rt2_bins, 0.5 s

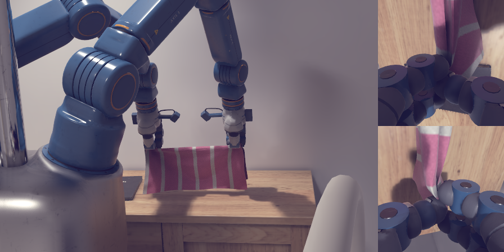R 497 -385 154, 32 1 -95, 95 3 32, 0, tips 0 -7 110, 17 7 113, -16 7 113. L 487 -148 153, 33 1 -94, -94 -3 -33, 0, tips 0 5 109, 17 -3 111, -18 -7 113. Camera -969 -538 496, 96 19 -19, 18 -98 -5

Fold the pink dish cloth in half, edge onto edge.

0 79 126 110 129 118 128 255 128 128 128 128 128 128 128 128 128 79 126 110 129 117 128 255 128 128 128 128 128 128 128 128 128
